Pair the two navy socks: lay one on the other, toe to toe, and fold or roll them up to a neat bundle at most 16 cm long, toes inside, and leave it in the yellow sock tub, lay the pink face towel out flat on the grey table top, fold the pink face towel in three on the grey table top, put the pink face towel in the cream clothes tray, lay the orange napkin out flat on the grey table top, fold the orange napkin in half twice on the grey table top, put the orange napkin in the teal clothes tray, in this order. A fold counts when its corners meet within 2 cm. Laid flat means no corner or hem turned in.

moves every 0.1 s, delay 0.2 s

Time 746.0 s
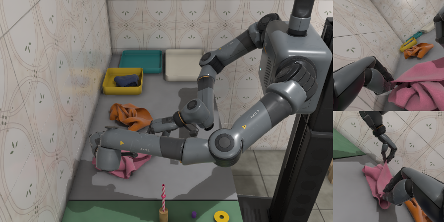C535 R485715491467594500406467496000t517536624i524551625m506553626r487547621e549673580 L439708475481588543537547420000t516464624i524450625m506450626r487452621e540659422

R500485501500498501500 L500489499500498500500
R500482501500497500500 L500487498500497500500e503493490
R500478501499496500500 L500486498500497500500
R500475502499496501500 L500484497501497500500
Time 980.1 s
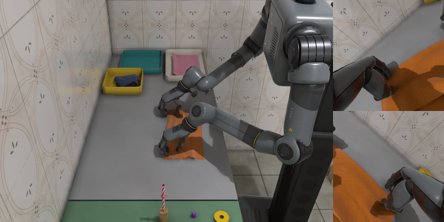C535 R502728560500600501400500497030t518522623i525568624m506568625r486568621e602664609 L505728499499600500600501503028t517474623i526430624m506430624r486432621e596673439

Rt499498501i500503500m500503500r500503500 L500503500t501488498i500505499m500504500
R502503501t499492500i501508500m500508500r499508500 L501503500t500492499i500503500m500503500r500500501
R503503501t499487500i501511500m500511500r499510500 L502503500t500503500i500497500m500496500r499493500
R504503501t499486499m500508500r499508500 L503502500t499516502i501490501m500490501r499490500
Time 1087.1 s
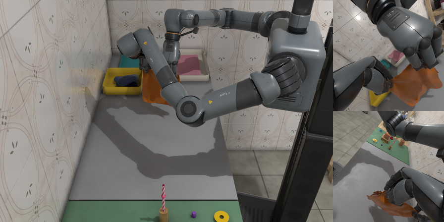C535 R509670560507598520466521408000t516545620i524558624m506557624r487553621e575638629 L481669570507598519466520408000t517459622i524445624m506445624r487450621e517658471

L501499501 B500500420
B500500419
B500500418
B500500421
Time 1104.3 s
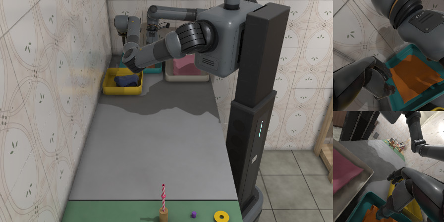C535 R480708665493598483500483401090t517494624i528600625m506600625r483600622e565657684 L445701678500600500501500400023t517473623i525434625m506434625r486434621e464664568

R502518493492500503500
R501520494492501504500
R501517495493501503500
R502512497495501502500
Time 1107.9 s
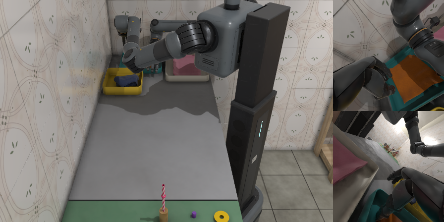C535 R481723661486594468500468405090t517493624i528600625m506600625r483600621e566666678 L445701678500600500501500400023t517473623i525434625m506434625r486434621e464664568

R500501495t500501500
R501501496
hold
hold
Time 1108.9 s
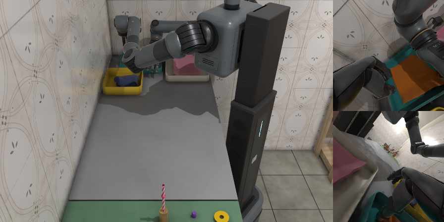C535 R481723658486594468500467405091t516493623i528600625m506600625r483600621e567667678 L445701678500600500501500400023t517473623i525434625m506434625r486434621e464664568

R501501497t501502501
R501501498
hold
R500501499
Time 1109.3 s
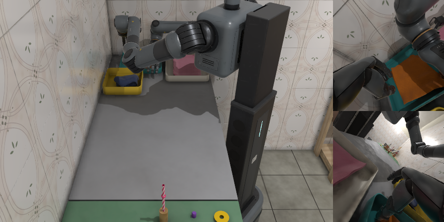C535 R482723657486594468500468405090t517493624i528600625m506600625r483600621e568667678 L445701678500600500501500400023t517473623i525434625m506434625r486434621e464664568

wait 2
R500501499
R500501497
R500501496
R500501496
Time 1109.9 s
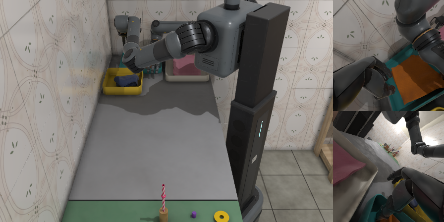C535 R482723657486594468500468405090t517494624i528600625m506600625r483600621e568667678 L445701678500600500501500400023t517473623i525434625m506434625r486434621e464664568

R500501497
R500501497
R500501496
R500501496
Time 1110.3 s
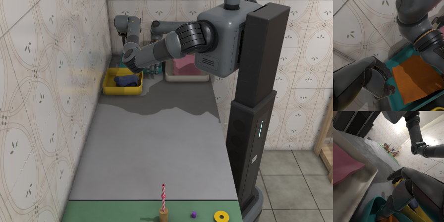C535 R481723655486594468500468405090t517494624i528600625m506600625r483600621e568668678 L445701678500600500501500400023t517473623i525434625m506434625r486434621e464664568

R500501497
hold
hold
R500499500500500500500
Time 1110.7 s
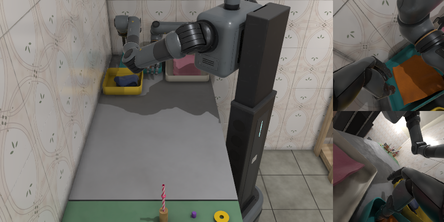C535 R481723654486594468500468405090t517494624i528600625m506600625r483600621e568668678 L445701678500600500501500400023t517473623i525434625m506434625r486434621e464664568

R500496500
R500493500t501500500
R500488500499501500500t500499500
R500484501500502500500
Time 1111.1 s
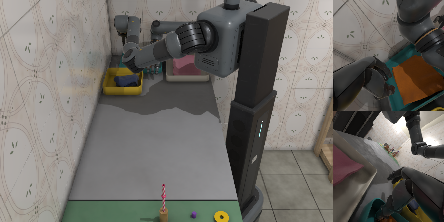C535 R481721654486594468500468405089t518495624i528600625m506600625r483600621e569668678 L445701678500600500501500400023t517473623i525434625m506434625r486434621e464664568

R500485502501505500500
R500488504501509499500t499500500
R500491505501512498500
R497492507501514498500
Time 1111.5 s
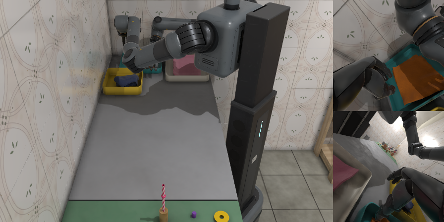C535 R481715655484594470492469405090t517493624i528600625m506600625r483600621e573667681 L445701678500600500501500400023t517473623i525434625m506434625r486434621e464664568

R495493508501515498500
R494493510501516497500
R493494511502516497500
R493495512502515498500
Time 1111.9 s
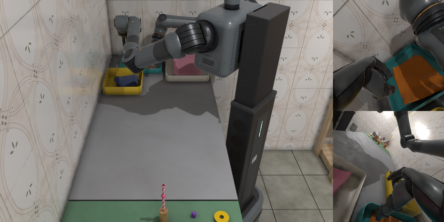C535 R479712659482595476470471409090t517493624i528600625m506600625r483600621e578666683 L445701678500600500501500400023t517473623i525434625m506434625r486434621e464664568

R493497513502515498500e508495505
R492497514501516498500
R493498514501516498500
R494498514502515497500
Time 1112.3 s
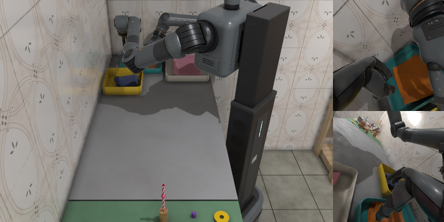C535 R476711665481597483449475418090t517493624i528600625m506600625r483600621e582664684 L445701678500600500501500400023t517473623i525434625m506434625r486434621e464664568

R496499515501515497500
R496500516500516498500
R497502517500516498500
R497502518500515498500
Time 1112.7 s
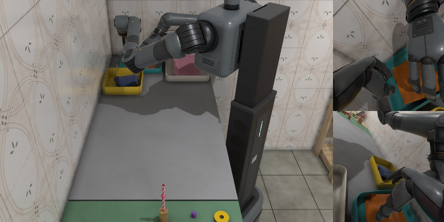C535 R473710672481598488430478432090t517493624i528600625m506600625r483600621e585664685 L445701678500600500501500400023t517473623i525434625m506434625r486434621e464664568

R498503520500515498500
R498504520500516499500
R498505520500516499500
R498504520500515498500
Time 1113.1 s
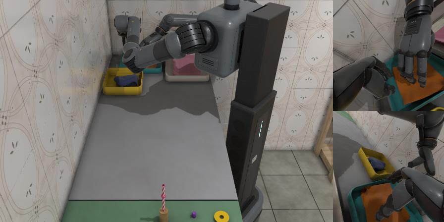C535 R472712681482598492415480450090t517493624i528600625m506600625r483600621e588663686 L445701678500600500501500400023t517473623i525434625m506434625r486434621e464664568

R499504520501515498500
R499505520501516498500e504498501
R499507518500515498500
R499507517500514499500
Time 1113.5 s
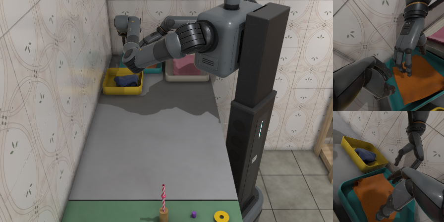C535 R471714689484599496406483471090t517493624i528600625m506600625r483600621e589663686 L445701678500600500501500400023t517473623i525434625m506434625r486434621e464664568

R499509514500511499500
R500511510500509500500
R500510507501506500500
R500507505501504500500
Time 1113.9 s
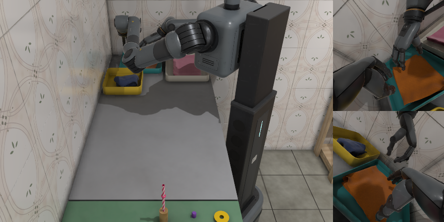C535 R471718696485599498402485488090t517493624i528600625m506600625r483600621e589665685 L445701678500600500501500400023t517473623i525434625m506434625r486434621e464664568

R500504503
R500502501500501500500
hold
hold
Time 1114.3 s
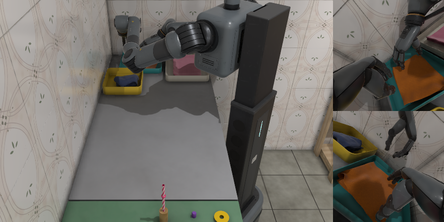C535 R471720697485599500401485492090t517493624i528600625m506600625r483600621e589666684 L445701678500600500501500400023t517473623i525434625m506434625r486434621e464664568

R501502500
R501506501
R501508501
R501507501
R501507501
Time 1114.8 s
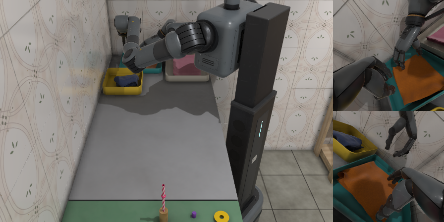C535 R471722698485599500401485492090t517493624i528600625m506600625r483600621e589667684 L445701678500600500501500400023t517473623i525434625m506434625r486434621e464664568

R501507501
hold
hold
R500500500
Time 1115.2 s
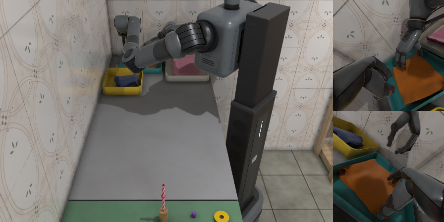C535 R471724698485599500401485492090t517493624i528600625m506600625r483600621e589668683 L445701678500600500501500400023t517473623i525434625m506434625r486434621e464664568

hold
hold
hold
R500500500
R500501500
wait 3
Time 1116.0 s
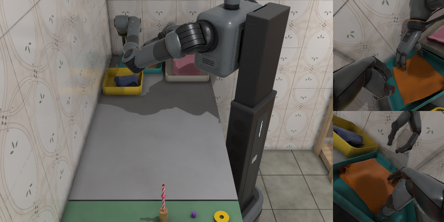C535 R471725698485599500401485492090t517493624i528600625m506600625r483600621e589668683 L445701678500600500501500400023t517473623i525434625m506434625r486434621e464664568

R500500500
R500501500
hold
R500501500
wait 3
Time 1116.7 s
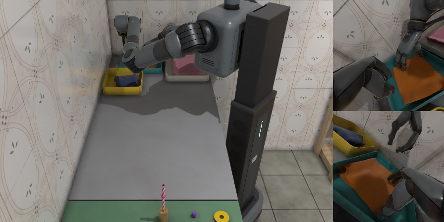C535 R471726698485599500401485492090t517493624i528600625m506600625r483600621e589668683 L445701678500600500501500400023t517473623i525434625m506434625r486434621e464664568

hold
R500501500
hold
R500501499
hold
hold
R501501500t501501500
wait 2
R500502501
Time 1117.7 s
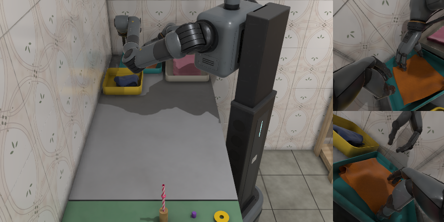C535 R472725698485599500401485492090t516494624i528600625m506600625r483600621e589668683 L445701678500600500501500400023t517473623i525434625m506434625r486434621e464664568

R500502502
R500501504
R500501505
R500501505
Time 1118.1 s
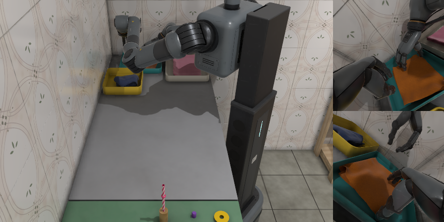C535 R472725699485599500401485492090t517494624i528600625m506600625r483600621e589668683 L445701678500600500501500400023t517473623i525434625m506434625r486434621e464664568

R500501505
R500501505
R500501505
R500501504
